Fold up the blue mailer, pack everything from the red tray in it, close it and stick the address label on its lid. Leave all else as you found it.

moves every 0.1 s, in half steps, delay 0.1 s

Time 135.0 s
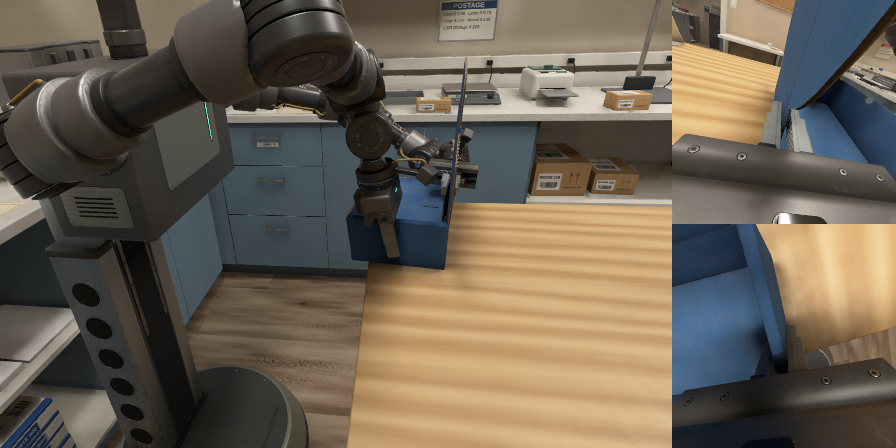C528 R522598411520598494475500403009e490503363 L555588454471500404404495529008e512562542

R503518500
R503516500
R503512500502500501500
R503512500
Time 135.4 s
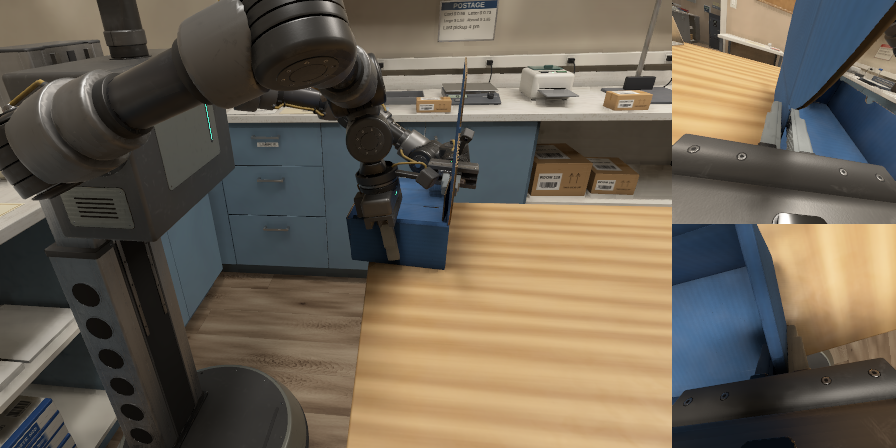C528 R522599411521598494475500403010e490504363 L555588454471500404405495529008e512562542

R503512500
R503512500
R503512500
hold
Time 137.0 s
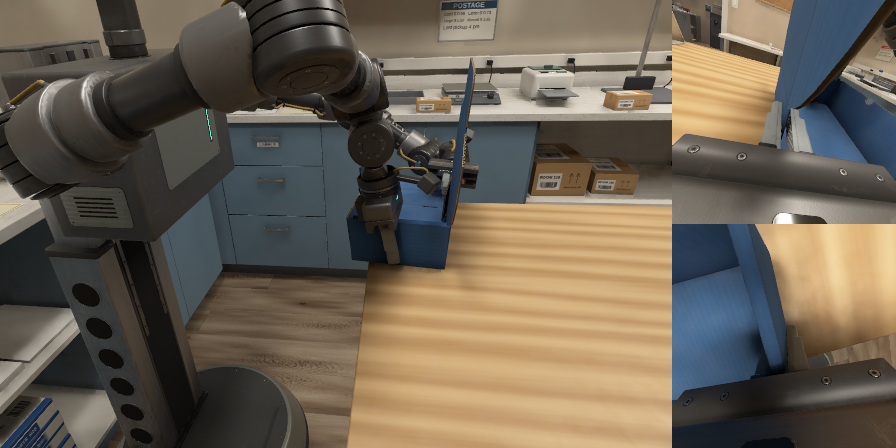C528 R522601411519598495475500403009e491505363 L555588454471500404404494529008e512562542

L494502516500500497500
L495502533498496493529
L498504548497494492500
L500504558497494492512
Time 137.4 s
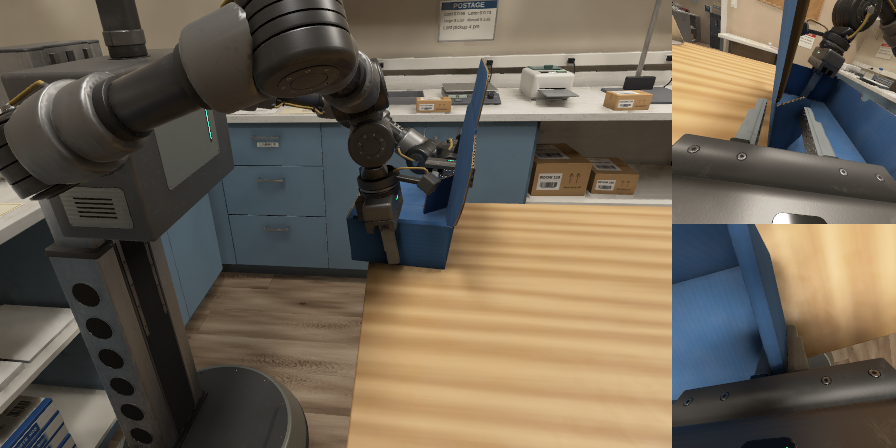C528 R522601411519598495475500403009e491505363 L554588457472500404404496528050e511561545

L500502564
L499498562501498498494
L490494557510500498500
L478494550519500493500
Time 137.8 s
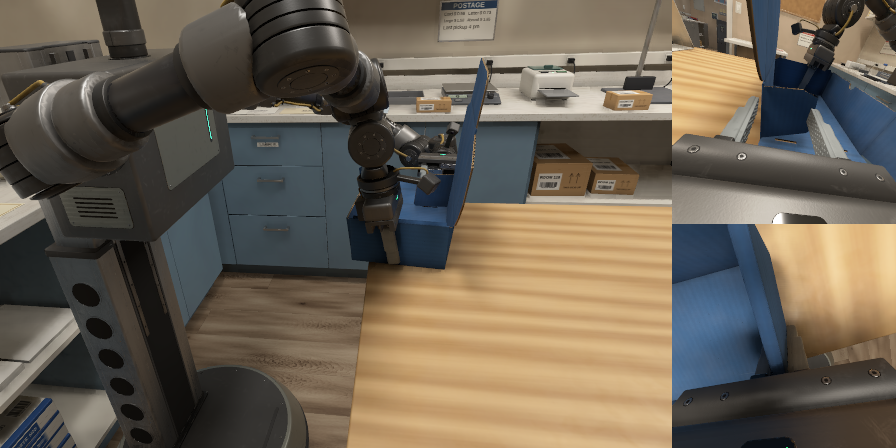C528 R522601411519598495475500403009e491505363 L553588469475500403403500525060e507560554

L466490545528500492494
L462492541531500492500e483378547
L466492534527500494494
L476496524520502496500e479432530
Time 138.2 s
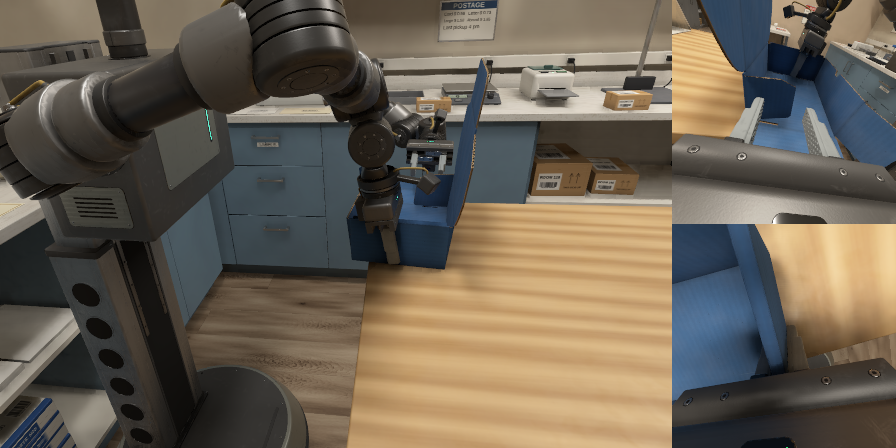C528 R522601411519598495475500403009e491506363 L547586478476516404403501525050e505541563

L488498514513502498494
hold
L503504500503500500494
hold
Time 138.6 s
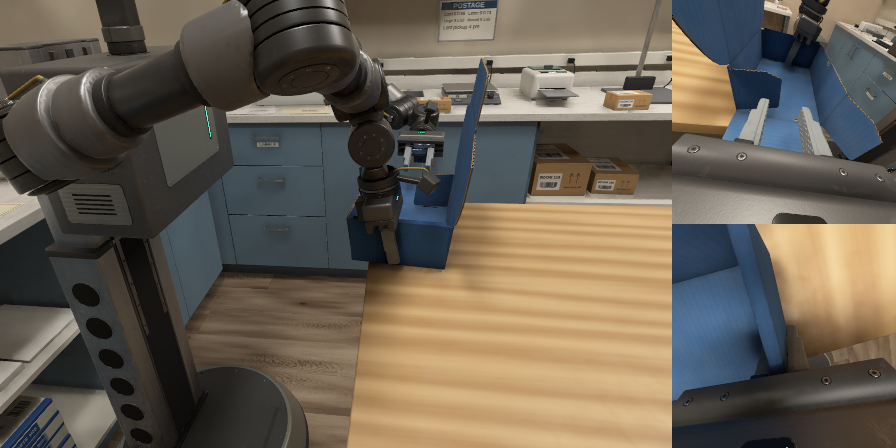C528 R522601411519598495475500403009e491505363 L543585482476526407403501525038e502531567

hold
R505510497496500499507
R505504497493500499500
R504502495489500501500
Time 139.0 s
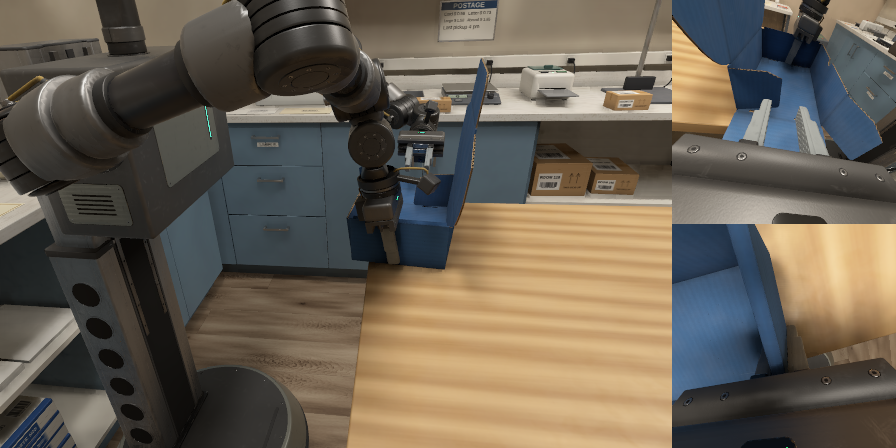C528 R522601411519598495475500403009e491505364 L543585481476526407403501525032e502531567

R501500493485500503500 L502502501500500500503
L499500502
R500504494487502499500
R500508494 L501500498500500500495
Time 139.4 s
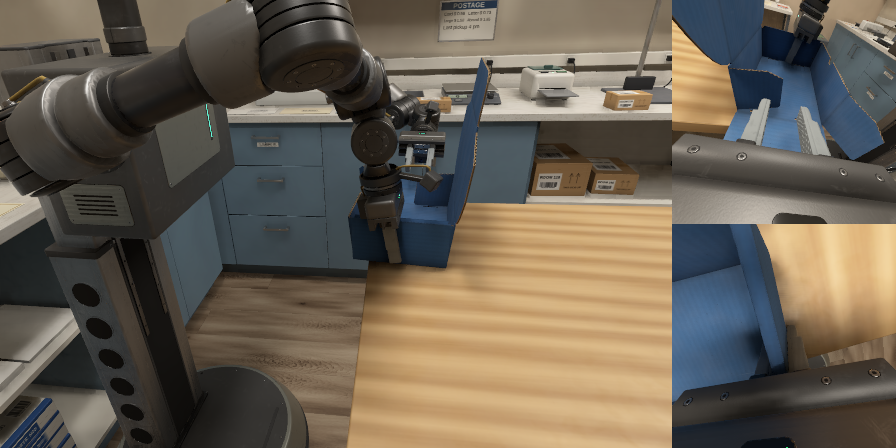C528 R523600411518598492477497403010e491504365 L543585482476526407403501525035e502531567

R500512494
R500512494
R501514496489504501507
R501516496
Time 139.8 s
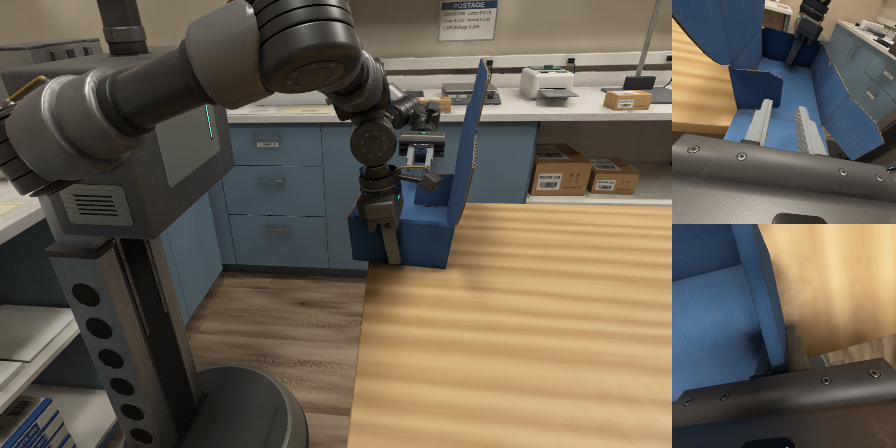C528 R522601411518598492477497403010e491505365 L543585481476526407403501525030e502531567

R501518496 L500502500
hold
hold
R501518496490502499500
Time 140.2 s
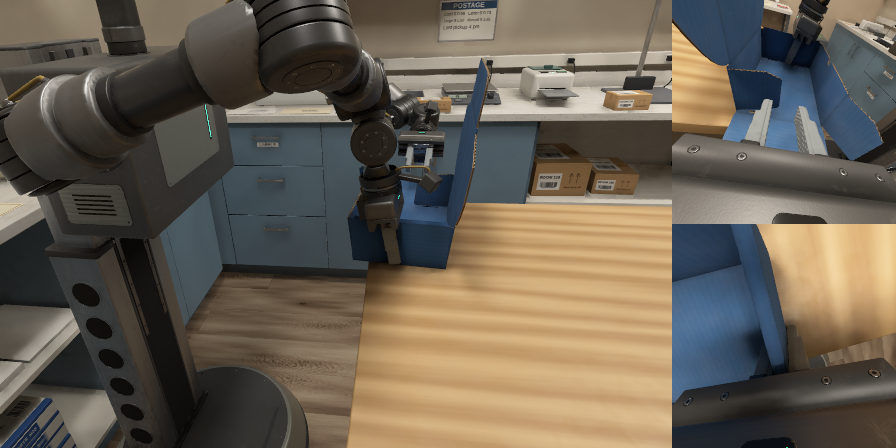C528 R522601411518598492476496403011e492505366 L543585481476526407403501525030e502531567

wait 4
R501520496490502499508
R501522496
R503524497493502499500
R504526495
R504528495494502498500
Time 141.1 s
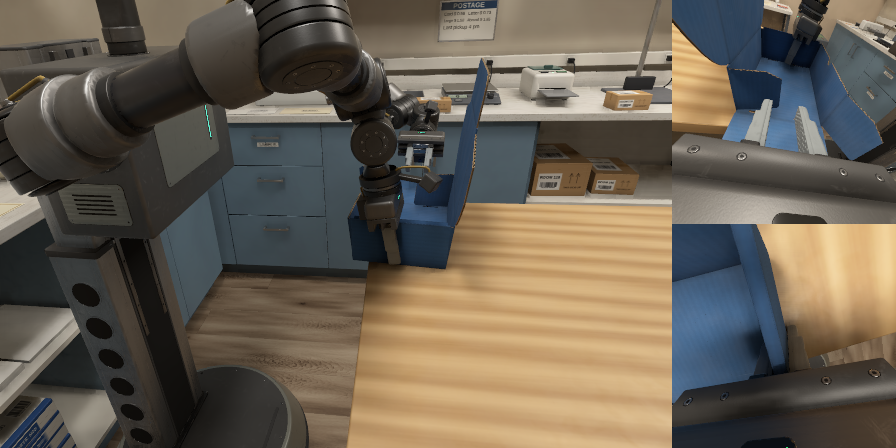C528 R522601411518598492476496403011e492505366 L543585481476526407403501525030e502531567

R504530495496502499500
R504532495497502497500
R505532497
R505532497
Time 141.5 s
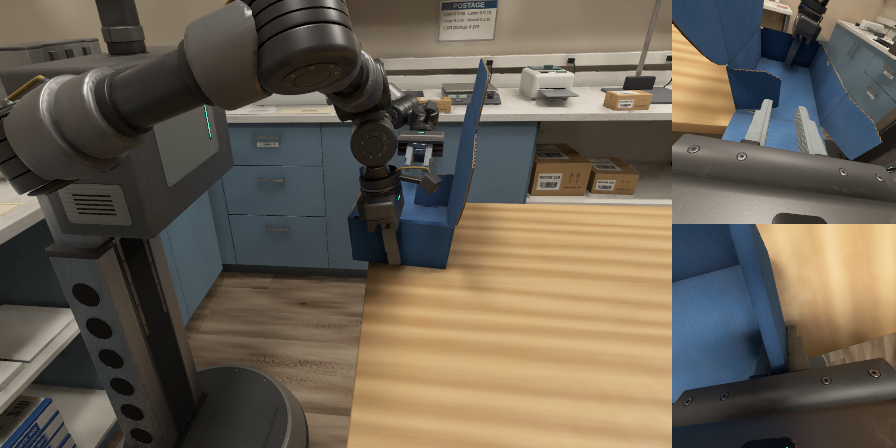C528 R522601411518598493475497403011e492505365 L543585482476526407403501525030e502531567

hold
hold
hold
hold
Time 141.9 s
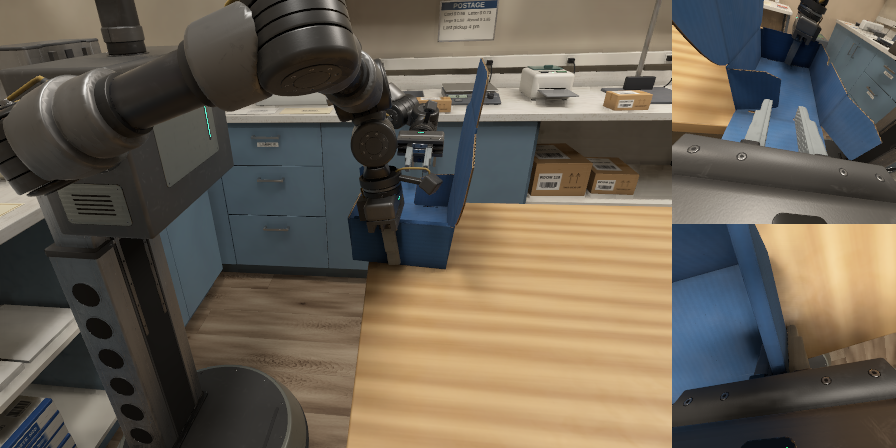C528 R522601411517598493475497403011e492506365 L543585481476526407403501525030e502531567

hold
hold
hold
hold
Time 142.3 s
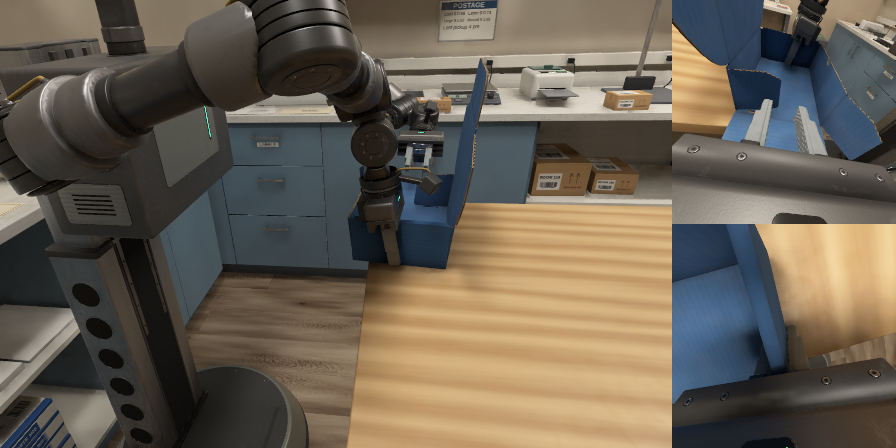C528 R522602411517598493475497403011e492506365 L543585481476526407403501525030e502531567

hold
hold
R504520498498500496500
R503512500500500494500
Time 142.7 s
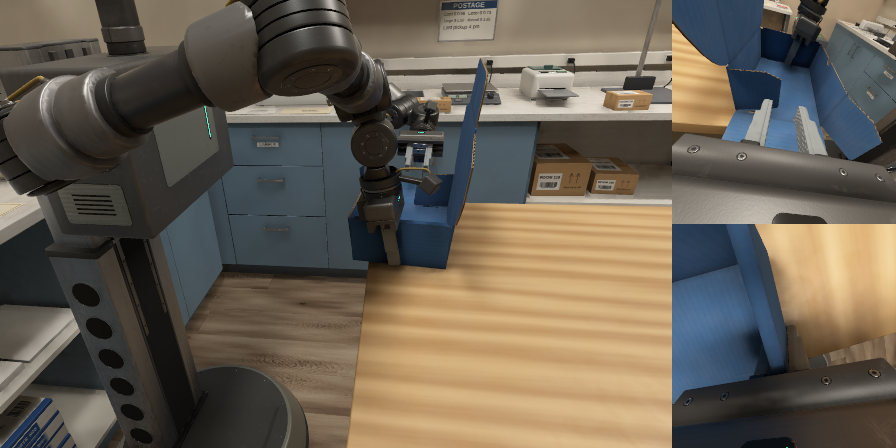C528 R522602411517598493475497403011e492506365 L543585481476526407403501525030e502531567

R500502500502500494500
R499494502502500494515
R497494500501500496510
hold
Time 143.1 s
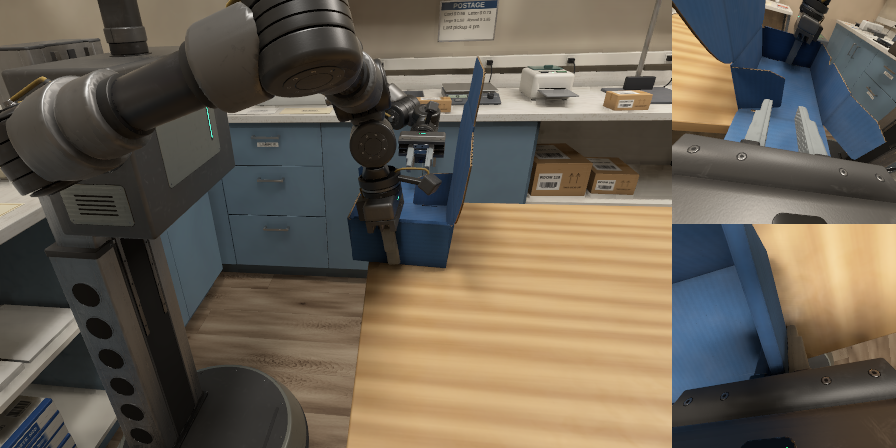C528 R522601411518598495474499403010e491505364 L543585481476526407403501525030e502531567

hold
R499500502
R500496503
R499490504
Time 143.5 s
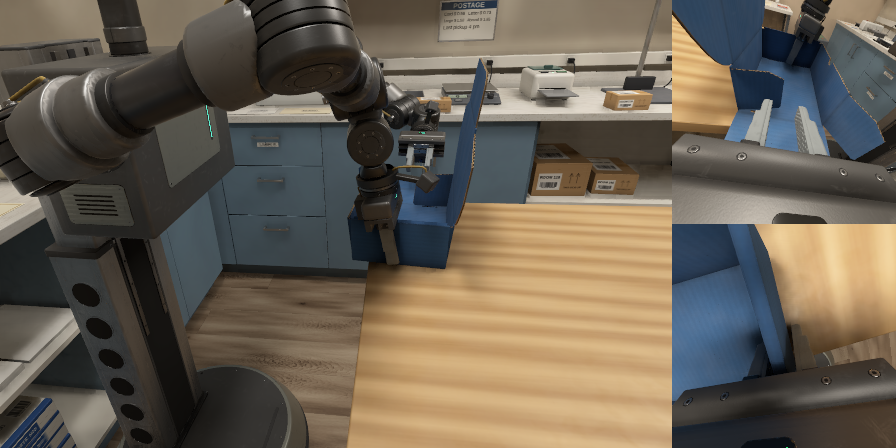C528 R522601411520598494475500403020e491505364 L543585481476526407403501525030e502531567

hold
R499496502
hold
hold
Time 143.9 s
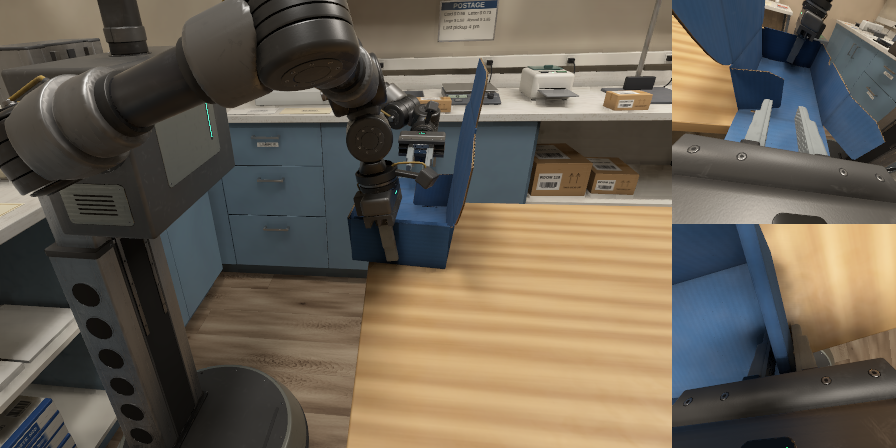C528 R522599412520598494475500403020e491504364 L543585481476526407403501525030e502531567

R501504496496500502497
R504508493493502502496
R502508494493500502497
hold
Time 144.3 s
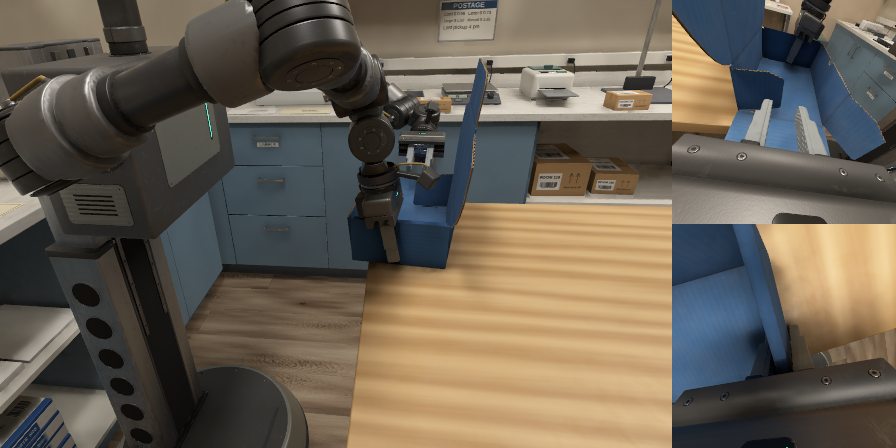C528 R522600411519598491474497404014e491504365 L543585481476526407403501525030e502531567

R501500498498500499497
R500500500
R501506498
R501510498499500502497
